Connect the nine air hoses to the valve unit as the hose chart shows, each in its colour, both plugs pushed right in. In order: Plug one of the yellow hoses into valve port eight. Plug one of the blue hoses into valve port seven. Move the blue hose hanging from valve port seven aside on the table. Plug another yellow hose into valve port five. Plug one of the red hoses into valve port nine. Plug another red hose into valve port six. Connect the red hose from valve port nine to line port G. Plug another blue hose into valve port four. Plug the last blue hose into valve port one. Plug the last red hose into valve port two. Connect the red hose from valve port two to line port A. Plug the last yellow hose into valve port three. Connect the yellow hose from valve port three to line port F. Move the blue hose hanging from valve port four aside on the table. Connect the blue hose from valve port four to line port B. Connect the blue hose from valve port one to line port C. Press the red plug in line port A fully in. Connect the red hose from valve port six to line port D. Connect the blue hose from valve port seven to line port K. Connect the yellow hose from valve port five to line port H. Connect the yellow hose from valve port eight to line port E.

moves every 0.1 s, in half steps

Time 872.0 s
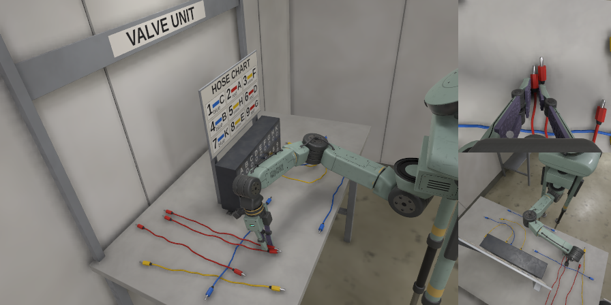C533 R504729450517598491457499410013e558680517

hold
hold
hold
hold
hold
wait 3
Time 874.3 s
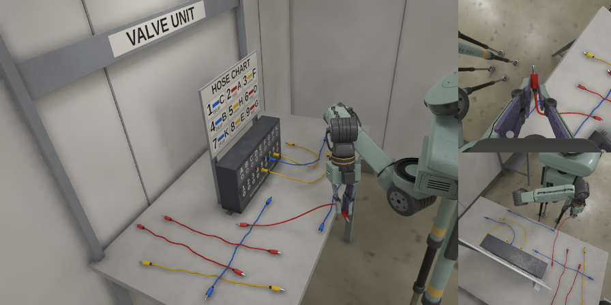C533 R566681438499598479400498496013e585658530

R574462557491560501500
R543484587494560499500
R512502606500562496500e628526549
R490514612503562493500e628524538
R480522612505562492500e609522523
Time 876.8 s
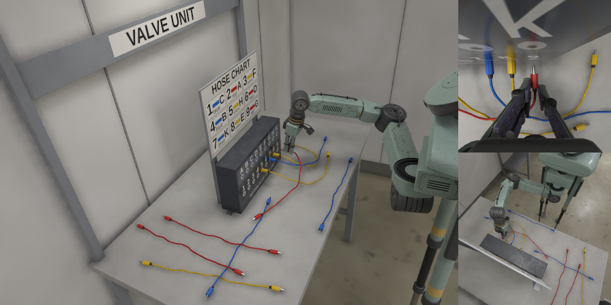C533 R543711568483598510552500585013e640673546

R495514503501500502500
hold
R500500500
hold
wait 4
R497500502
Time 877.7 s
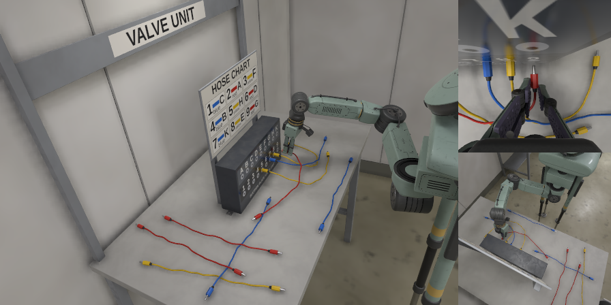C533 R543712569482598511552500585013e640674546

R493498504
R492498505499502498500
R492498505
R490498506
R490500506
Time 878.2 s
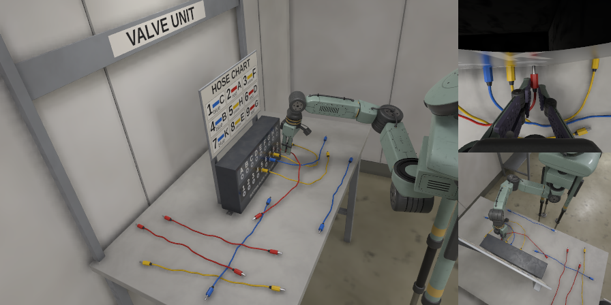C533 R541712570483598510553500585013e637674547

R489500505
R488502507
R486502509
R486502509503500501500
R486502509504500502500
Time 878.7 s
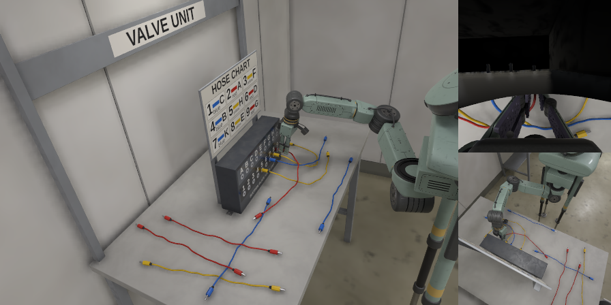C533 R539712571483598510553500585013e634674547

R483502511503500505500
R481502512
R486502509
R495502503501500502500
R498502501
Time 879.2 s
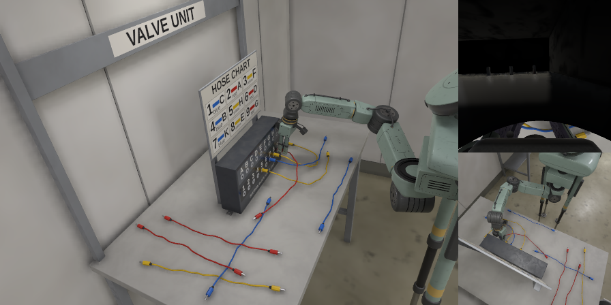C533 R537712572483598510553500585013e633674547

R500502500
Re502492499
R498500501
hold
R498500501500500500512
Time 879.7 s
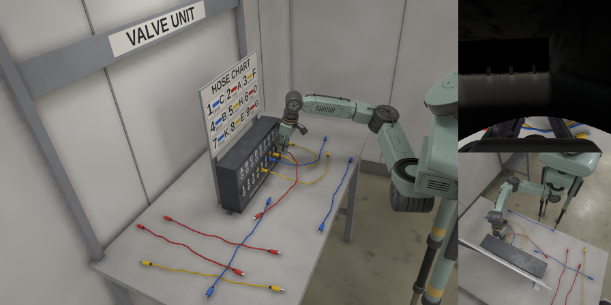C533 R537712572483598511553500585013e634674547

hold
hold
hold
hold
R508482497
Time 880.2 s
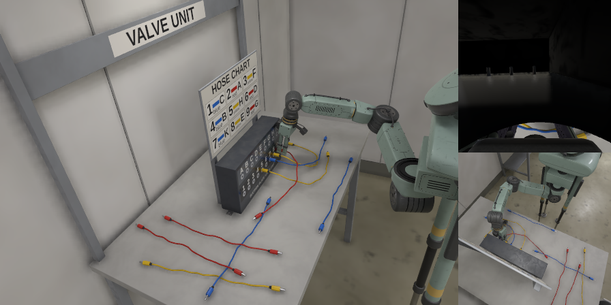C533 R537712572483598511553500585025e634674547

R517458489
R519452462500490500500e518474491
R515460429500474500508e521480492
R496480408500456500500e508494497
R477496396499442498500e486508504
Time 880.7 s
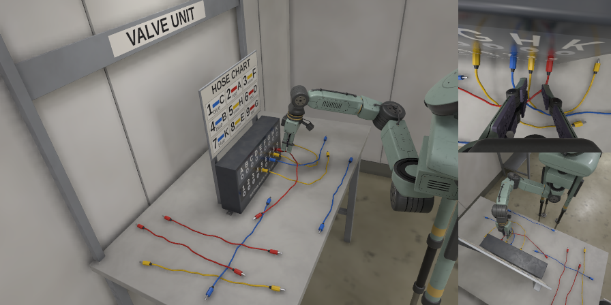C533 R541703561481598509542500591027e638670545

R468504393499432498500e472516508
R467506395499426498500e463520509
R469506399497422499500e459522509
R471508405497422499500e451524509
R471508409500422500500e445522506
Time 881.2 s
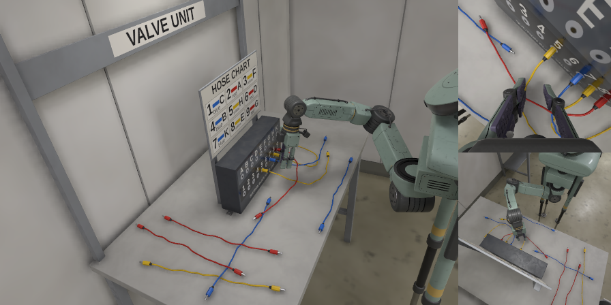C533 R532704531481598494470500596033e628674547

R471508409500420500500e437526504
R472508411498418501500e434524501
R476510416497420499500e432522498
R476510416500420500500e435502491
R475512414500418500500e433484483
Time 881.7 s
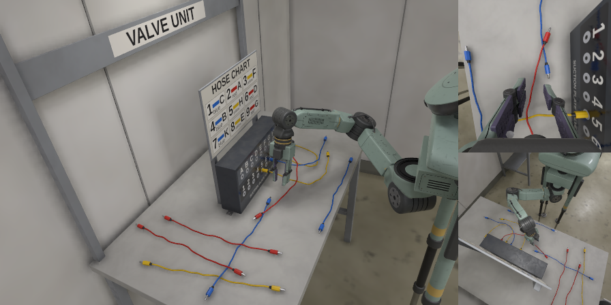C533 R526706510489598483417500556033e610679547

R476512416500418500500e426492480
R476512416498418501500e428488476
R475512414498420501500e427482470
R473512413500420500500e417496465
R472512411500420500500e415494459
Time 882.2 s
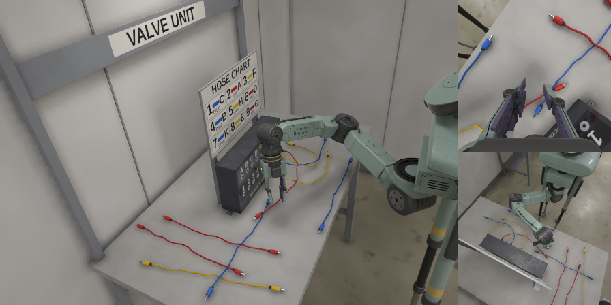C533 R518709485505598481403500476033e590675540

R471514409500420500500e417484451
R473512408498424501500e418490445
R473512404498428501500e415506440
R470516403498432501500e417500432
R469516406499440503500e432482429
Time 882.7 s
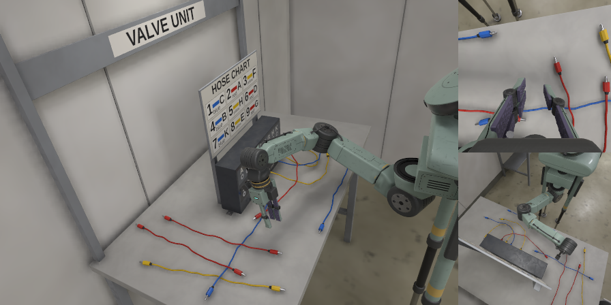C533 R510713459517598488442500419033e567674524

R476520421501454502500e447488439
R481526436501466502500e456508452
R486530459498480501500e470516471
R494528480498492501500e489510490
R498518494e497508499
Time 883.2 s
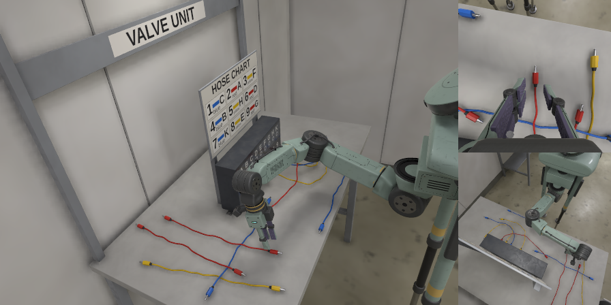C533 R506720445520598493467500406033e556674513

R499510498
hold
hold
hold
R501514502
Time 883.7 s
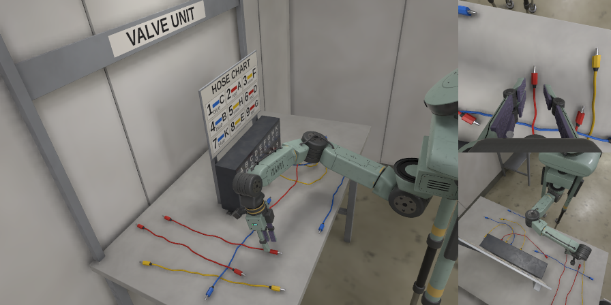C533 R506721444519598493466500406033e556675513

R502530499500502500493
R502534499
R500528500501500502491
R500520500
R500512500
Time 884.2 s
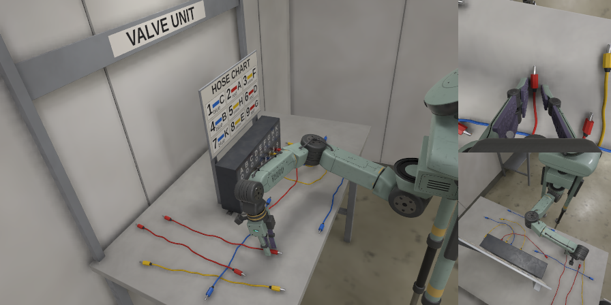C533 R506728444518598494466500406024e556679514

hold
hold
R500502500500500500476
hold
hold
